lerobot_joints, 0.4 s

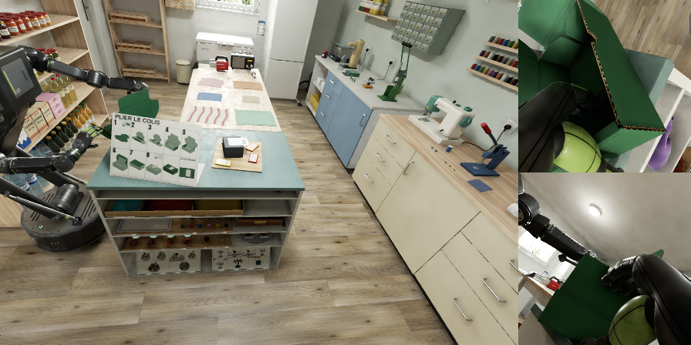R joints -2 22 5 96 124 -67 -90, 423 -157 929, 39 83 -41, 18 37 91, 73, tips 15 4 125, 21 92 125, 4 91 125, -13 92 121, -28 94 108. L joints 65 14 -50 44 86 -84 -104, 600 89 879, 26 -8 -96, 46 88 5, 95, tips 15 7 124, 21 -103 125, 4 -102 125, -13 -103 122, -28 -102 104. Torso joints 442. Base. Camera 1001 -1382 1701, 21 75 -63, 98 -17 12
{"right_j1.pos": -2.4, "right_j2.pos": 22.3, "right_j3.pos": 5.2, "right_j4.pos": 95.8, "right_j5.pos": 124.4, "right_j6.pos": -66.8, "right_j7.pos": -89.8, "right_grip.pos": 76, "right_thumb_x.pos": 15.1, "right_thumb_y.pos": 3.6, "right_thumb_z.pos": 124.7, "right_index_x.pos": 21.0, "right_index_y.pos": 91.8, "right_index_z.pos": 125.0, "right_middle_x.pos": 4.3, "right_middle_y.pos": 91.5, "right_middle_z.pos": 125.3, "right_ring_x.pos": -12.6, "right_ring_y.pos": 92.2, "right_ring_z.pos": 121.1, "right_little_x.pos": -27.7, "right_little_y.pos": 93.9, "right_little_z.pos": 107.5, "left_j1.pos": 64.6, "left_j2.pos": 13.6, "left_j3.pos": -50.5, "left_j4.pos": 43.5, "left_j5.pos": 85.7, "left_j6.pos": -83.7, "left_j7.pos": -104.5, "left_grip.pos": 99, "left_thumb_x.pos": 15.2, "left_thumb_y.pos": 7.4, "left_thumb_z.pos": 124.5, "left_index_x.pos": 20.7, "left_index_y.pos": -102.7, "left_index_z.pos": 125.2, "left_middle_x.pos": 3.8, "left_middle_y.pos": -102.4, "left_middle_z.pos": 125.4, "left_ring_x.pos": -12.7, "left_ring_y.pos": -102.9, "left_ring_z.pos": 122.0, "left_little_x.pos": -28.3, "left_little_y.pos": -101.5, "left_little_z.pos": 103.8, "t1.pos": 442.4, "forward.pos": 0.0, "left.pos": 0.0, "turn_left.pos": 0.0}

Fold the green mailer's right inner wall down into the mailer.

{"right_j1.pos": -2.3, "right_j2.pos": 22.3, "right_j3.pos": 5.2, "right_j4.pos": 95.8, "right_j5.pos": 124.4, "right_j6.pos": -66.8, "right_j7.pos": -89.8, "right_grip.pos": 46, "right_thumb_x.pos": 18.4, "right_thumb_y.pos": 33.2, "right_thumb_z.pos": 125.0, "right_index_x.pos": 20.9, "right_index_y.pos": 92.0, "right_index_z.pos": 125.0, "right_middle_x.pos": 4.4, "right_middle_y.pos": 91.7, "right_middle_z.pos": 125.3, "right_ring_x.pos": -12.6, "right_ring_y.pos": 92.3, "right_ring_z.pos": 121.0, "right_little_x.pos": -27.8, "right_little_y.pos": 94.1, "right_little_z.pos": 107.6, "left_j1.pos": 64.5, "left_j2.pos": 13.6, "left_j3.pos": -50.6, "left_j4.pos": 43.7, "left_j5.pos": 85.4, "left_j6.pos": -83.4, "left_j7.pos": -104.4, "left_grip.pos": 99, "left_thumb_x.pos": 15.3, "left_thumb_y.pos": 8.4, "left_thumb_z.pos": 124.5, "left_index_x.pos": 21.6, "left_index_y.pos": -101.7, "left_index_z.pos": 125.2, "left_middle_x.pos": 3.8, "left_middle_y.pos": -102.6, "left_middle_z.pos": 125.3, "left_ring_x.pos": -12.6, "left_ring_y.pos": -103.1, "left_ring_z.pos": 122.0, "left_little_x.pos": -28.2, "left_little_y.pos": -101.3, "left_little_z.pos": 103.6, "t1.pos": 442.3, "forward.pos": 0.0, "left.pos": 0.0, "turn_left.pos": 0.0}
